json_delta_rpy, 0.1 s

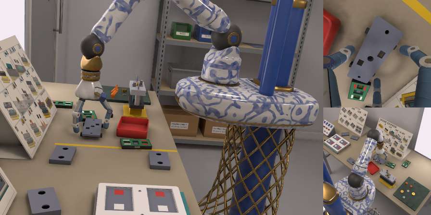R 544 142 14, 0 0 -100, 100 -8 0, 101, tips 0 -58 147, 51 29 146, -51 29 147. Base. Camera 570 1261 426, -22 -93 -29, -97 20 12

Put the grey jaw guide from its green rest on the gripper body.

{"arm": {"position": {"x": -0.3, "y": -0.1, "z": -1.3}, "grip": 0.56, "thumb": {"thumb_x": 0.0, "thumb_y": 3.5, "thumb_z": 0.0}, "index": {"index_x": -3.3, "index_y": -1.2, "index_z": 0.0}, "middle": {"middle_x": 3.1, "middle_y": -1.1, "middle_z": 0.0}}}
